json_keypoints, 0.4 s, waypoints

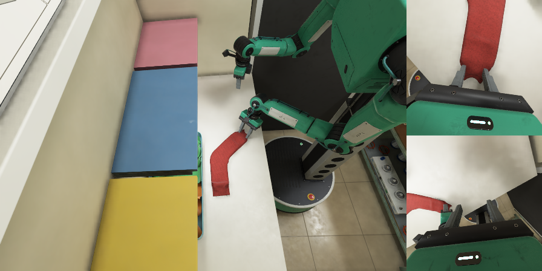R 446 -179 201, 0 2 -100, -33 -94 -1, 60. L 417 23 21, 27 30 -91, 74 -68 0, 40. Base. Camera 522 616 1027, 10 -49 -86, -99 -7 -8
{"right": {"points": [445.8, -180.8, 320.9, 459.2, -141.2, 201.5, 432.8, -216.8, 200.3]}, "left": {"points": [384.6, -13.2, 130.5, 439.7, 2.4, 20.9, 395.2, 43.3, 21.0]}, "base": [0.0, 0.0, 0.000]}

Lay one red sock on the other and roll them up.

{"right": {"points": [445.6, -180.8, 321.0, 459.0, -141.2, 201.7, 432.7, -216.7, 200.5]}, "left": {"points": [384.7, -12.6, 125.7, 439.8, 2.7, 15.9, 395.4, 43.8, 16.0]}, "base": [0.0, -0.2, 0.000]}
